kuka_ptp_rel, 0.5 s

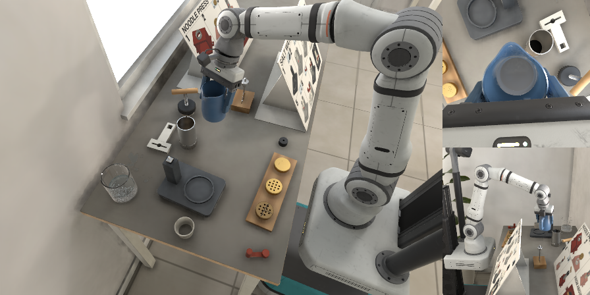R joints 13 11 100 22 69 87, 543 -36 191, 11 33 -94, 95 -31 1, 76. Torso joints 317. Base. Camera 312 505 794, 21 -54 -82, -93 -37 1

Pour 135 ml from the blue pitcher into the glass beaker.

PTP_REL {A1 2.55, A2 -0.45, A3 7.50, A4 0.93, A5 -6.42, A6 -1.89}
GRIP(66.6)
